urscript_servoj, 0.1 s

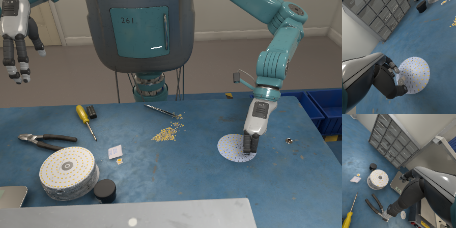R joints 86 47 -47 121 -120 105 -124, 523 -220 251, 0 0 -100, 100 0 0, 96, tips 15 -12 123, 21 106 124, 4 106 125. L joints 57 55 -53 95 58 -52 12, 588 296 11, 2 0 -100, -92 38 -2, 10, tips 17 -29 107, 18 -64 108, 6 -44 74. Torso joints 205. Camera 1072 87 540, -77 1 -64, 3 100 -3
servoj([1.4940, 0.8215, -0.8133, 2.1125, -2.1012, 1.8340, -2.1621]) # right
rq_move(0) # right
set_thumb([0.015, -0.012, 0.123]) # right
set_index([0.021, 0.106, 0.124]) # right
set_middle([0.004, 0.106, 0.125]) # right
servoj([0.9962, 0.9654, -0.9203, 1.6663, 1.0176, -0.9146, 0.2096]) # left
rq_move(229) # left
set_thumb([0.017, -0.029, 0.107]) # left
set_index([0.018, -0.064, 0.108]) # left
set_middle([0.006, -0.044, 0.074]) # left
set_torso([0.205])

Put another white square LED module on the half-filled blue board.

servoj([1.0722, 0.9579, -0.9282, 1.6820, 1.1114, -0.9768, 0.1015]) # left
rq_move(228) # left
